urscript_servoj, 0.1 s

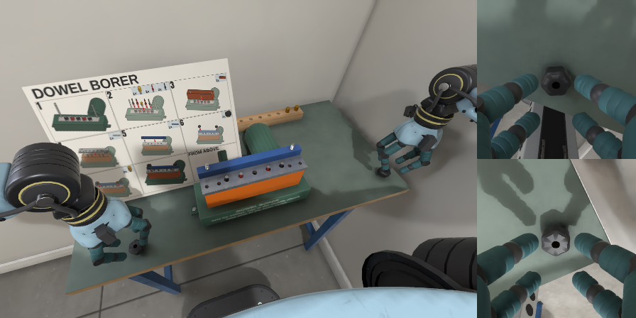R joints 106 105 -105 106 -90 97 -58, 317 -517 856, -9 6 -99, -51 -86 0, 27, tips 19 -22 131, 19 22 131, -19 22 131, -19 -22 131. L joints 103 59 -106 137 -83 81 10, 310 159 857, -9 -4 -99, 41 -91 0, 27, tips 19 22 131, 19 -22 131, -19 -22 131, -19 22 131. Torso joints 601. Base. Head -17 52. Camera 124 -23 1294, 59 -18 -79, -29 -96 0
servoj([1.8554, 1.8278, -1.8383, 1.8446, -1.5779, 1.6848, -1.0089]) # right
rq_move(192) # right
set_thumb([0.019, -0.022, 0.131]) # right
set_index([0.019, 0.022, 0.131]) # right
set_middle([-0.019, 0.022, 0.131]) # right
set_ring([-0.019, -0.022, 0.131]) # right
servoj([1.7918, 1.0288, -1.8431, 2.3865, -1.4517, 1.4100, 0.1795]) # left
rq_move(192) # left
set_thumb([0.019, 0.022, 0.131]) # left
set_index([0.019, -0.022, 0.131]) # left
set_middle([-0.019, -0.022, 0.131]) # left
set_ring([-0.019, 0.022, 0.131]) # left
set_torso([0.601])
set_base([0.000, 0.000, 0.0000])
set_head([-0.2952, 0.9065])

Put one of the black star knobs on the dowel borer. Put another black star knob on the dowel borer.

servoj([1.8496, 1.8263, -1.8461, 1.8476, -1.5836, 1.6723, -1.0040]) # right
rq_move(193) # right
set_thumb([0.019, -0.021, 0.131]) # right
set_middle([-0.019, 0.021, 0.132]) # right
servoj([1.7831, 1.0311, -1.8514, 2.3847, -1.4657, 1.4033, 0.1758]) # left
set_index([0.019, -0.023, 0.131]) # left
set_base([0.000, 0.000, 0.0002])
set_head([-0.2932, 0.9069])
